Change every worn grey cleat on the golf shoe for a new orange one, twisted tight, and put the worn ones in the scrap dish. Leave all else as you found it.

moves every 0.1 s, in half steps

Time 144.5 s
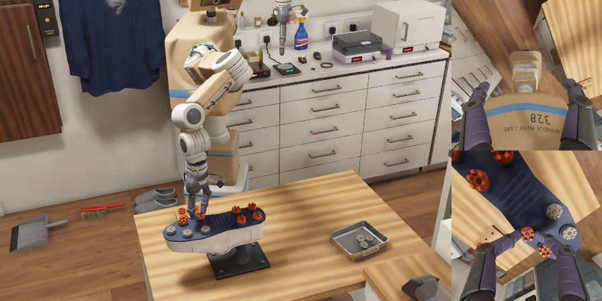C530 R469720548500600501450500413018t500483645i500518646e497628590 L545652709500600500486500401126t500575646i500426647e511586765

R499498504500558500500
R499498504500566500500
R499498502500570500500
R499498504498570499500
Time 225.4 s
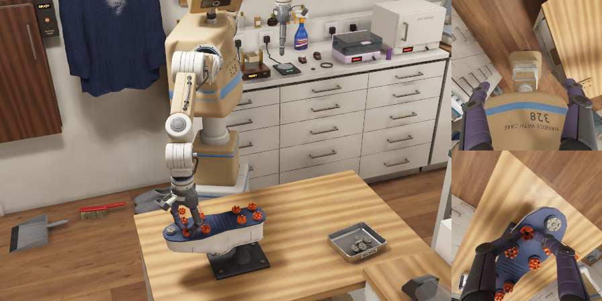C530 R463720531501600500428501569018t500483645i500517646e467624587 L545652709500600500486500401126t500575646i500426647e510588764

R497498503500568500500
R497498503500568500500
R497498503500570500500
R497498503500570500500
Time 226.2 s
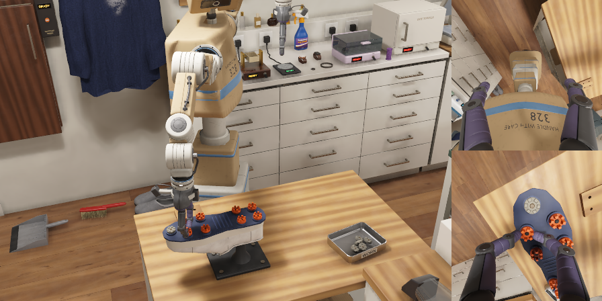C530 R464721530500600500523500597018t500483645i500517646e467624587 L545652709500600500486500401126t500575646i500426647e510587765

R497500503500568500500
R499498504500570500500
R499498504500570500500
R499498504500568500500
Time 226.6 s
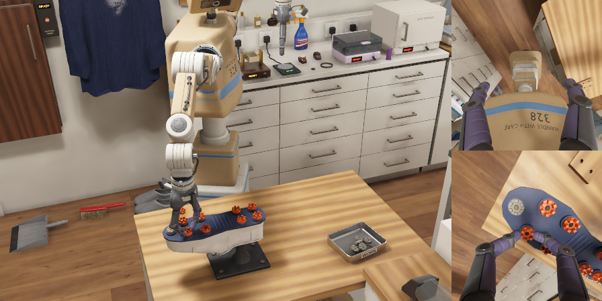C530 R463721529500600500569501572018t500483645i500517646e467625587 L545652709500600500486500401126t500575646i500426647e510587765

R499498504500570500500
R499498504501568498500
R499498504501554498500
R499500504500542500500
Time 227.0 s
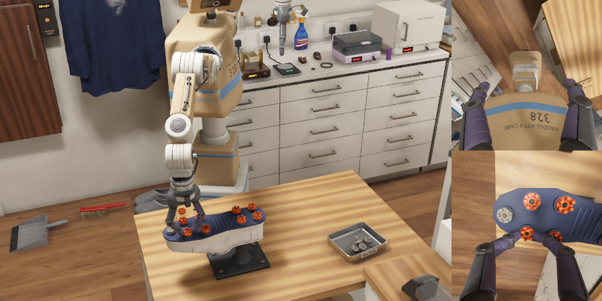C530 R463721528500600500594500535018t500483645i500517646e467625587 L545652709500600500486500401126t500575646i500426647e510587765

R499498504500536500500
R499498504500534500500
R499498504500534500500
R499498504498534499500
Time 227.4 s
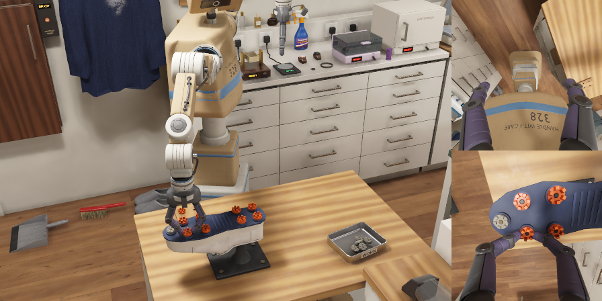C530 R462721528500600500600500509018t500483645i500517646e467625587 L545652709500600500486500401126t500575646i500426647e510588765

R499498504498534499500
R499498504500534500500
R499498504500534500500
R499498504500534500500
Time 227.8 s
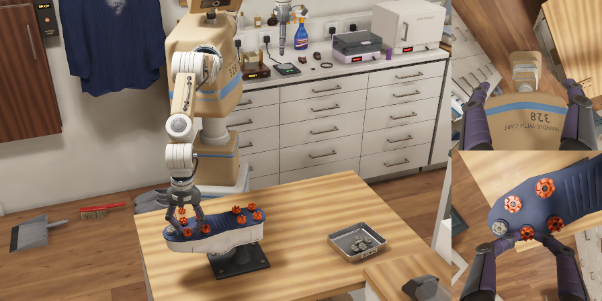C530 R462721528499600499598500483018t500483645i500517646e467624587 L545652709500600500486500401126t500575646i500426647e510588765

R499500504500534500500
R499498504501534498500
R499498504501534498500
R499498504500534500500
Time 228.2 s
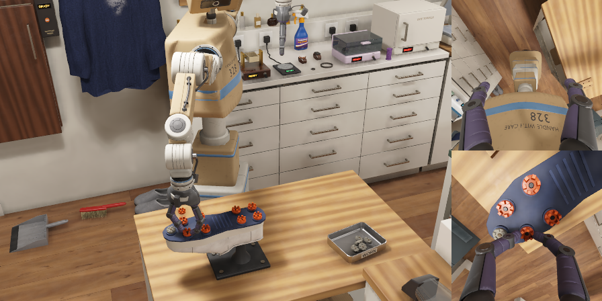C530 R461721528500600500591500458018t500483645i500517646e467625587 L545652709500600500486500401126t500575646i500426647e510588765

R499496504500498500500
hold
hold
hold
hold
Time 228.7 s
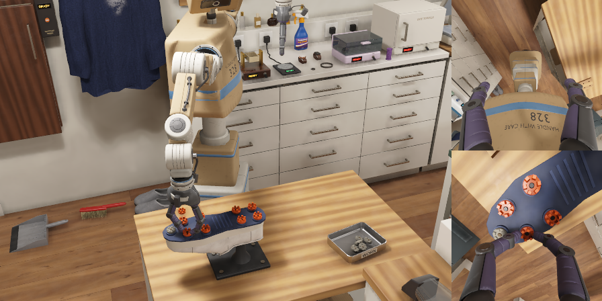C530 R461721528500600500593500462018t500483645i500517646e467625587 L545652709500600500486500401126t500575646i500426647e510587765

R499496504500508500500
R499496504500516500500t500523489i500466481
R499496504500518500500t500525488i500464480
R499496504498518499500e507510496
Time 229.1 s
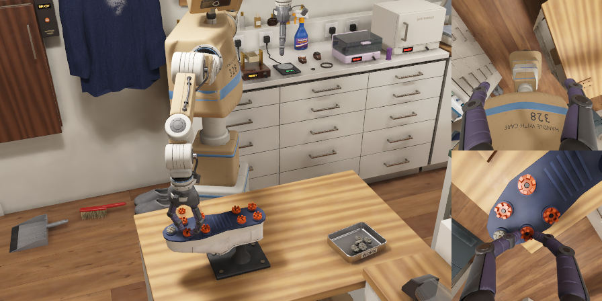C530 R461721528500600500588500453017t500483645i500517646e467625587 L545652709500600500486500401126t500575646i500426647e510587765

R499496504498520499500
R499496504500522500500
R499496504500522500500e504512493
R499496504500520500500
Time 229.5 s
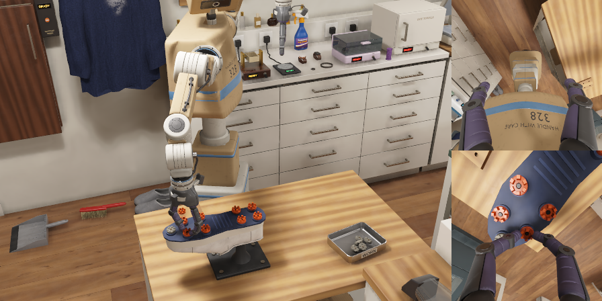C530 R461721528500600500580500440017t500483645i500517646e468625587 L545652709500600500486500401126t500575646i500426647e510588765

hold
hold
hold
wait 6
R499496504501508498500
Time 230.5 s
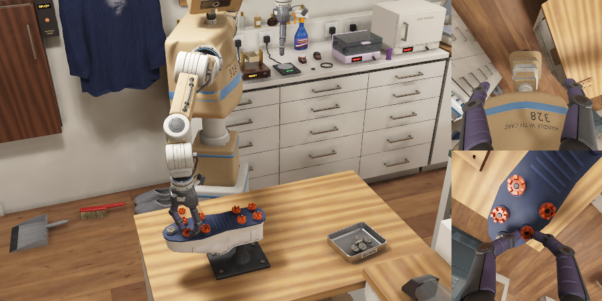C530 R461721528500600500578500438017t500483645i500517646e469625587 L545652709500600500486500401126t500575646i500426647e510588765

R499496504501512498500
R501496504500512500500e504510495
R501496504500512500500
hold
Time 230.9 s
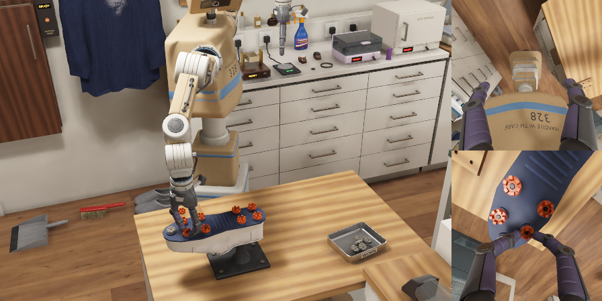C530 R461721528500600500573500432017t500483645i500517646e469626586 L545652709500600500486500401126t500575646i500426647e510588765

hold
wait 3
R502498507t500530483i500458473
R502498507500502500500t500531483i500457472
R502498507500504500500i500457471
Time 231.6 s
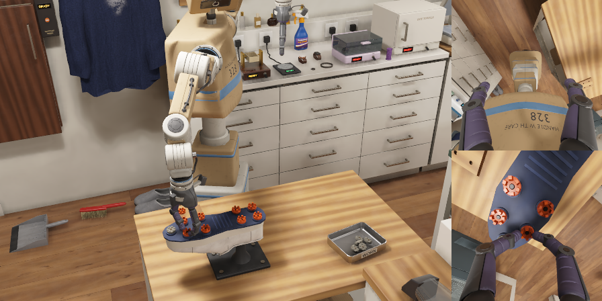C530 R461721528500600500573500431017t500483645i500517646e469625586 L545652709500600500486500401126t500575646i500426647e510588765

R502498507500508500500
R502500507501510498500
R502500507501510498500
hold
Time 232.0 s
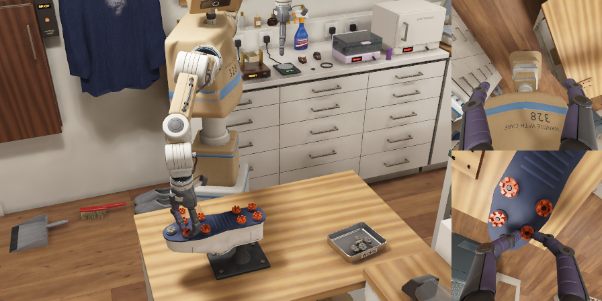C530 R461721528500600500568500427017t500483645i500517645e469625586 L545652709500600500486500401126t500575646i500426647e510588765

hold
hold
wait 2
R501500504500508500500
R501500504500516500500t500530483i500458473
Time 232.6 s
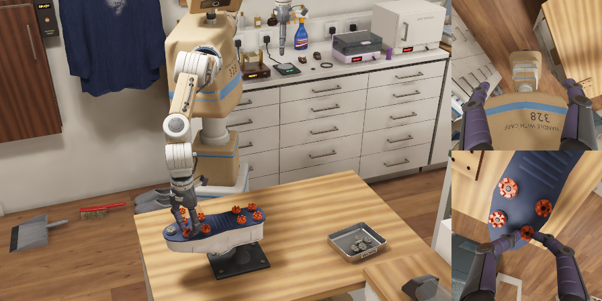C530 R461721528500600500567500425017t500483645i500517645e469625586 L545652709500600500486500401126t500575646i500426647e510588765

R501500504500520500500
R499500504501518498500
R499500502501512498500
hold
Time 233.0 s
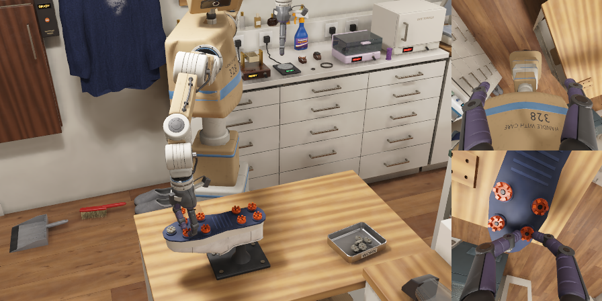C530 R461721529500600500558500419016t500484645i500517645e468625586 L545652709500600500486500401126t500575646i500426647e510588765

hold
R499498502500500500500t500529484i500459474
hold
hold
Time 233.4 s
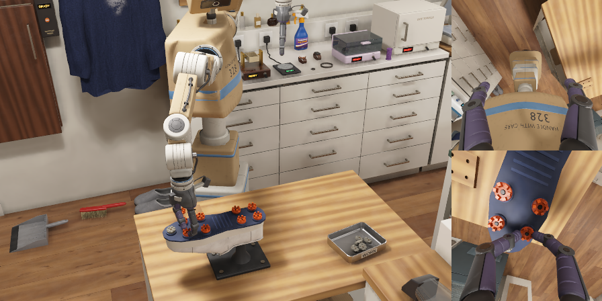C530 R461721529500600500558500419017t500483645i500517646e468625586 L545652709500600500486500401126t500575646i500426647e510588764

hold
Rt500525487i500464479
R498498501t500511496i500483494
Rt500499500i500501500
Rt500497500i500503500
R497500503t500496500i500504500
Rt500494500i500506500
Rt500494501i500506501
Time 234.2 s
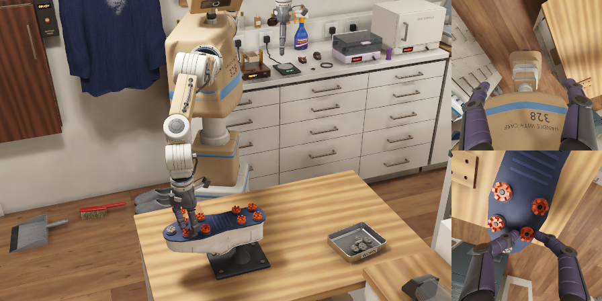C530 R461721528500600501558500418026t500478645i500521646e468626586 L545652709500600500486501401126t500575646i500426647e510588765

Rt500497501i500504501
hold
hold
R499486504
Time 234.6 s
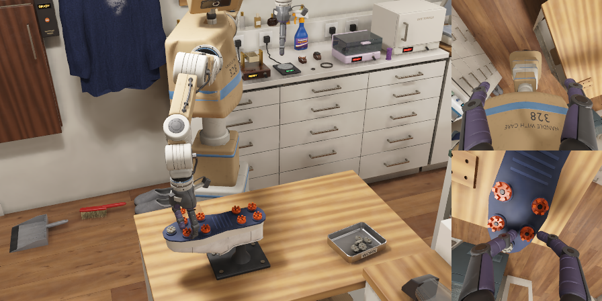C530 R461721529500600500558500418033t500475646i500525647e468625586 L545652709500600500486500401126t500575646i500426647e510588765

R497478503
R495470503t500499500
R493466504
R483472508
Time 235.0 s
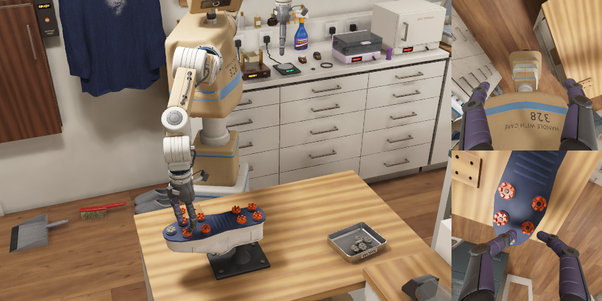C530 R460715529500600500558500418034t500474646i500525647e467622588 L545652709500600500486500401126t500575646i500426647e510588765

R472482511
R465490513500502500500
R461496514
R463502514
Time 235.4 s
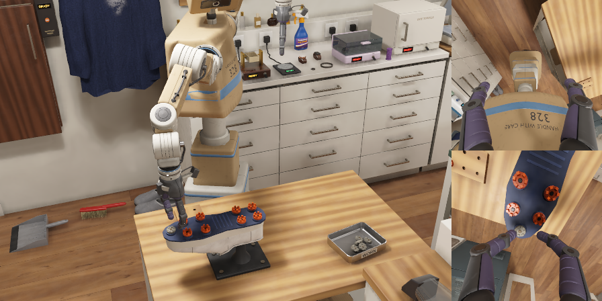C530 R452714531500600500557500418034t500474646i500525647e466621588 L545652709500600500486500401126t500575646i500426647e510588765

R469508512
R479518508
R488526505
R494526505
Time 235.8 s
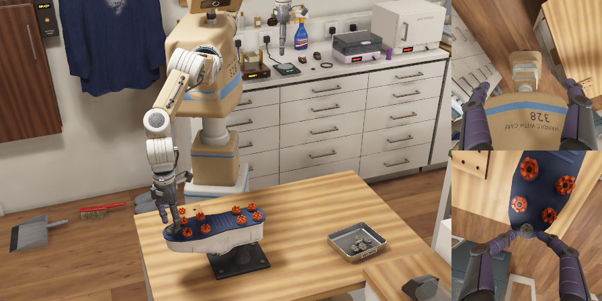C530 R448719532500600500557500418034t500474646i500525647e465624587 L545652709500600500486500401126t500575646i500426647e510588765

R499518504
R499508504498500499500
hold
hold
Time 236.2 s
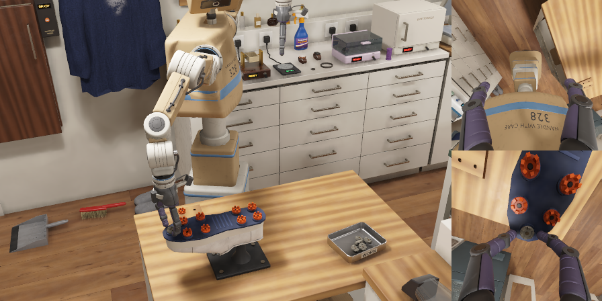C530 R448721532500600500557500418034t500474646i500525647e465625587 L545652709500600500486500401126t500575646i500426647e510588765

hold
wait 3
R499498504500506500500
R499498504500514500500
R501498502500520500500
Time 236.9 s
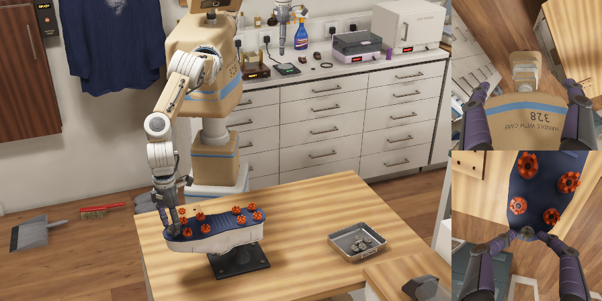C530 R448721532500600500553500415034t500474646i500525647e465625587 L545652709500600500486500401126t500575646i500426647e510588765

R501498502500524500500
R501498504499522502500
R501498504500514500500
R499496504500508500500
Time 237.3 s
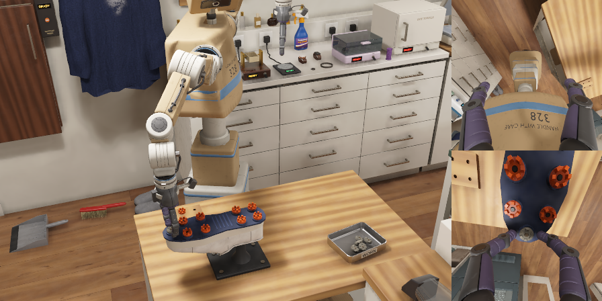C530 R449721532500600500540500408034t500474646i500525647e465625587 L545652709500600500486500401126t500575646i500426647e510588765

hold
hold
hold
Rt500506500i500495500
hold
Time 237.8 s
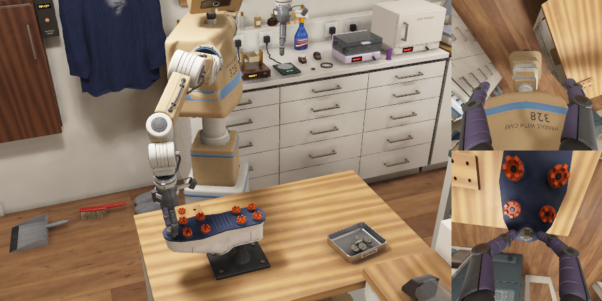C530 R449721532499600500538500408029t500477646i500523647e465625587 L545652709500600500486500401126t500575646i500426647e510588765

Rt500506500i500495500
Rt500506500i500494500
R499498502t500501500i500495500
Rt500502499i500498499
Rt500510496i500488495
Rt500518493i500479491
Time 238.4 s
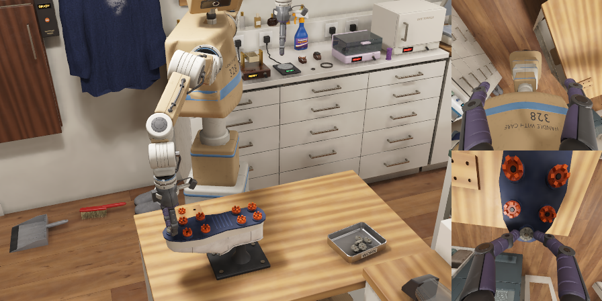C530 R449722532499600500538501408021t500481646i500518646e465625587 L545652709500600500486500401126t500575646i500426647e510588764

Rt500522491i500472487
Rt500521491
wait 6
Rt500526487i500465481
R499500504t500528485i500464479
R499500504500498500500i500463479
R499500502500494500500
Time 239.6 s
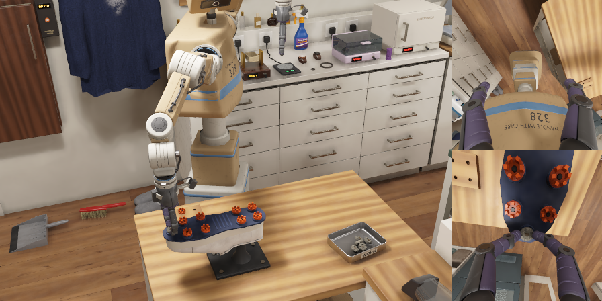C530 R449722532499600500540501408018t500483645i500517646e465625587 L545652709500600500486500401126t500575646i500426647e510588764

R499500502500488500500
R499500504500484500500
R499500504500482500500
R499500502501480498500
